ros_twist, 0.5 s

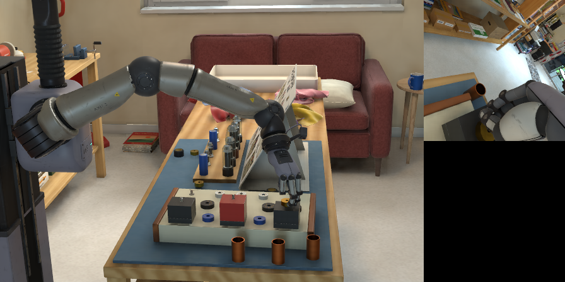R 648 -172 113, 1 -1 -100, 39 -92 1, 0, tips 23 43 99, 20 49 104, 5 51 104, -8 36 47. Base. Camera 664 -1568 718, -13 94 -31, 99 13 -3

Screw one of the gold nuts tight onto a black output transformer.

twist: {linear: {x: -0.002, y: 0.002, z: 0.001}, angular: {x: 0.00, y: 0.00, z: 0.00}}
gripper: {position: 0.040}
thumb: {thumb_x: -0.011, thumb_y: -0.064, thumb_z: 0.010}
index: {index_x: 0.001, index_y: 0.036, index_z: 0.005}
middle: {middle_x: 0.000, middle_y: 0.035, middle_z: 0.008}
ring: {ring_x: 0.000, ring_y: -0.004, ring_z: 0.017}
cmd_vel: {linear: {x: -0.001, y: 0.000}, angular: {z: 0.002}}
